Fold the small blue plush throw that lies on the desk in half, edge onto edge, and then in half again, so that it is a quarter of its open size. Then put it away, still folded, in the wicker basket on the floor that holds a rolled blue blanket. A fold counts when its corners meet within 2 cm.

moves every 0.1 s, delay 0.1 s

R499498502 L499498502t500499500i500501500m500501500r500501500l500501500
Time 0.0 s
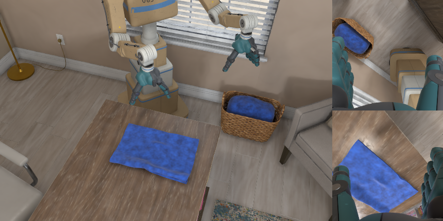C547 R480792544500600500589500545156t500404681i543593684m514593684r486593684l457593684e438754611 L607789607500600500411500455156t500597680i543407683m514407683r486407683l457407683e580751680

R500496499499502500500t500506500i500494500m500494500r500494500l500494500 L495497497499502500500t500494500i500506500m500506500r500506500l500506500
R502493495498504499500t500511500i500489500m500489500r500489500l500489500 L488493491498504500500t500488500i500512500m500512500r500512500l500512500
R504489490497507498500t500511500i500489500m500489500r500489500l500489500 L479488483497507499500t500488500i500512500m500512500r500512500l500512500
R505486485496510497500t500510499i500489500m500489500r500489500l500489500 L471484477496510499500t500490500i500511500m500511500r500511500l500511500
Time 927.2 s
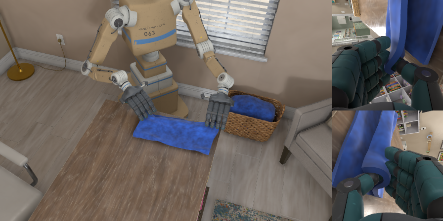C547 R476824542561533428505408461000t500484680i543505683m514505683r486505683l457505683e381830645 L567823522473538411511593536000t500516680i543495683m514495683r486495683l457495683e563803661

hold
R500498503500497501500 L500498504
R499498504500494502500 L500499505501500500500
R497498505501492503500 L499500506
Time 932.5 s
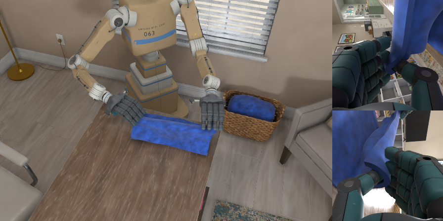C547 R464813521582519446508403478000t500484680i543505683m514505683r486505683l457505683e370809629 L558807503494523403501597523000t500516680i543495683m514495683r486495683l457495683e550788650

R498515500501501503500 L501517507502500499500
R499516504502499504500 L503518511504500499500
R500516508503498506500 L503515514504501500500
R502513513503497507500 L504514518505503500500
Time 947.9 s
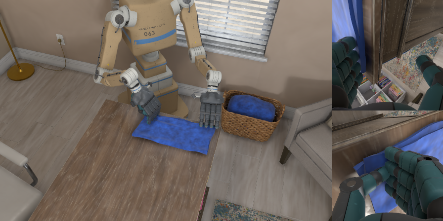C547 R483835546543586474573450454000t500491678i543505683m514505683r486505683l457505683e407820616 L564848546490570429510572569119t500574680i543429684m514429684r486429684l457429684e553821672

R506498501499498500500 L505498507500498500500
R505498501499498500500 L505499507500498500500
R505498501 L505498507500498500500
R505498501500499500500 L505498508500498500500
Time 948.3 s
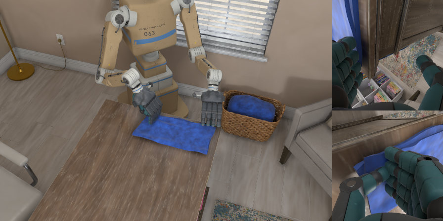C547 R485835546544586474575449457000t500491678i543505683m514505683r486505683l457505683e410821616 L566848548492570429508572569119t500574680i543429684m514429684r486429684l457429684e553823674

R505499501500498500500 L505498508500498500500
R505499501500498500500 L505498507500498500500
L503498505
hold
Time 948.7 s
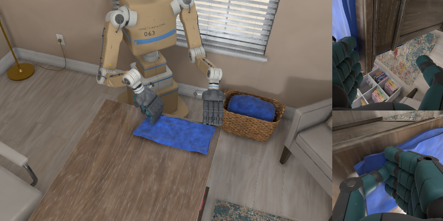C547 R487835546544586476576450458000t500491678i543505683m514505683r486505683l457505683e411821615 L568848551494570428506572569119t500574680i543429684m514429684r486429684l457429684e553825676

hold
hold
hold
R498498501500501500500 L500493501
R496498500 L500487501
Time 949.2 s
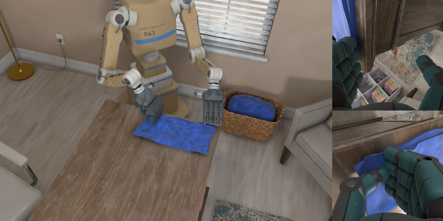C547 R487835546544586475575450458000t500491678i543505683m514505683r486505683l457505683e411821615 L568847551494570428506572569119t500574680i543429684m514429684r486429684l457429684e553824676

R494498500500502500500 L500484501
R494499500500502500500 L500486502
R494499500499502500500 L500486501
R494498500499502500500 L499486500
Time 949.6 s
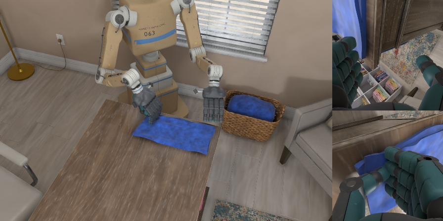C547 R484835546543586474574449456000t500491678i543505683m514505683r486505683l457505683e409820616 L568841551494570428506572569119t500574680i543429684m514429684r486429684l457429684e554823675

R494498500500502500500 L496491497500502500500
R495498500500502500500 L493497493500503500500
R495499500500502500500 L492500492500503500500
R494499501500502500500 L491499491500504500500
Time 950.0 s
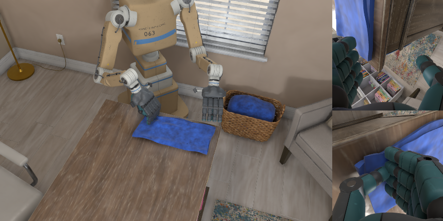C547 R482835545543586473573449454000t500491678i543505683m514505683r486505683l457505683e406820616 L565840548492570429509572569119t500574680i543429684m514429684r486429684l457429684e554820672

R494498501500502500500 L491499492500504500500
R494498500500502500500 L491499492499504500500
R495498500500502500500 L491499491499504500500
R495498500500502500500 L491499491500503501500
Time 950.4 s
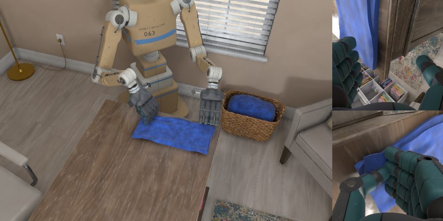C547 R479835545542586472571449451000t500491678i543505683m514505683r486505683l457505683e403819616 L561840543487570429513572568119t500574680i543429684m514429684r486429684l457429684e554817668

R494499500500502501500 L491499492500503501500
R494499500499502501500 L492499493499503500500
L495499497
R499498501500501500500 L498498500500501500500
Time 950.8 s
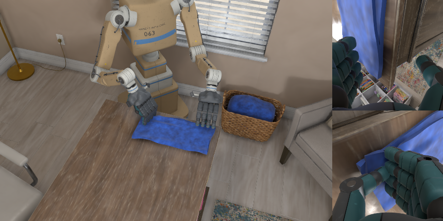C547 R477835544541586470570449450000t500491678i543505683m514505683r486505683l457505683e402819617 L557841540485570430516572568119t500574680i543429684m514429684r486429684l457429684e553814666

hold
R500499502500500500500 L501498502
R501498502
R500493501
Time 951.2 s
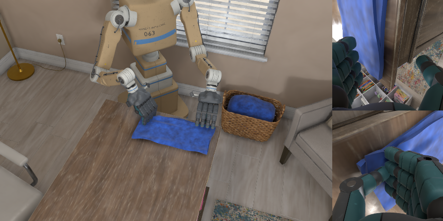C547 R477835545541586470570449449000t500491678i543505683m514505683r486505683l457505683e402819617 L557841539484570430516572568119t500574680i543429684m514429684r486429684l457429684e553814666

R500489501
R500486501
R501486502
R501486502
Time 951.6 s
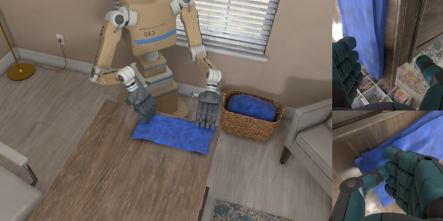C547 R477831545541586470570449449000t500491678i543505683m514505683r486505683l457505683e401817615 L557841539484570430516572568119t500574680i543429684m514429684r486429684l457429684e553814666

R500486501
R500486501i500492496m500492496r500492496l500492496
R500487501
R500491501t500517492i500493497m500493497r500493497l500493497
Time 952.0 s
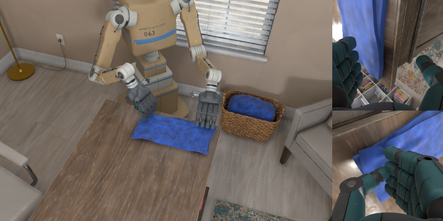C547 R477826545541586470570449449000t500491678i543505683m514505683r486505683l457505683e401814612 L558841539484570430516572568119t500574680i543429684m514429684r486429684l457429684e553814666

Rt500512494i500495498m500496498r500496498l500495498
Rt500506497i500497499m500499499r500499499l500497499
Rt500501499i500499500m500501500r500501500l500499500
Rt500497500i500501500m500503500r500503500l500501500
Rt500497500 L497499504
R500498502 L493500507500501500500
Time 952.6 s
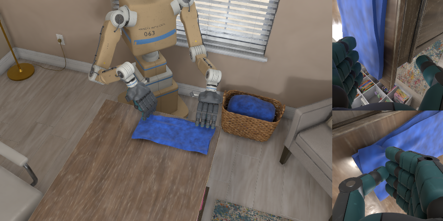C547 R477825544541586470570450449000t500489678i543507683m514507683r486507683l457507683e401813612 L557841540484570430516572568119t500574680i543429684m514429684r486429684l457429684e553814666

L491500508500502500500
L491500508500502500500
Rt500504500i500497500m500499500r500499500l500497500 L491500508500502500500
Rt500512495i500494498m500495498r500495498l500494498 L492501508
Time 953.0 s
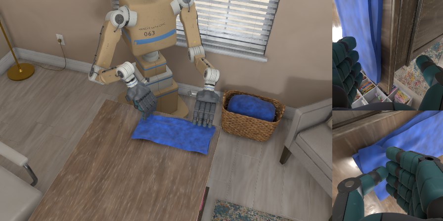C547 R477825545541586470570450449000t500488678i543507683m514507683r486507683l457507683e401814612 L553842543482570431518572567119t500574680i543429684m514429684r486429684l457429684e550818668

Rt500520490i500490496m500492496r500492496l500490496 L495503505
Rt500515492i500493497m500494497r500494497l500493497 L499506503
Rt500509496i500496499m500497499r500497499l500496499 L500507501
Rt500503499i500498500m500500499r500500499l500498500 L500507501
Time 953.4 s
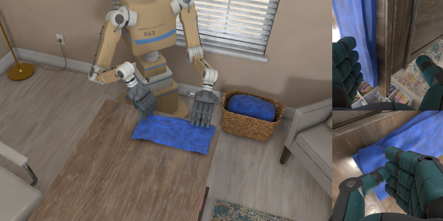C547 R477825545541586470570450449000t500491677i543505682m514506682r486506682l457505682e401814612 L552844544482570431518572567119t500574680i543429684m514429684r486429684l457429684e549819669

Rt500498501i500500501m500503500r500503500l500500501 L500507502
Rt500496501m500503500r500503500 L500507502
L500507502
Ri500499500m500502500r500502500l500499500 L500506502
